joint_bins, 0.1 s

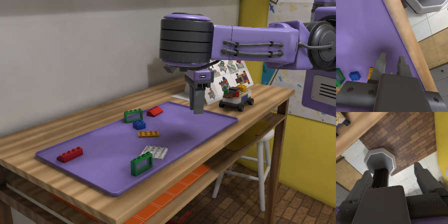R joints 161 56 43 116 -16 -112 82, 401 -257 303, 0 0 -100, 0 -100 0, 94. L joints 171 85 6 133 -56 -101 -31, 365 324 104, 0 -1 -100, -96 27 0, 28. Torso joints 705. Camera -408 861 424, 82 -47 -34, -49 -87 0

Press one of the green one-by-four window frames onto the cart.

129 128 128 129 128 128 129 255 105 153 159 130 132 100 139 77 128
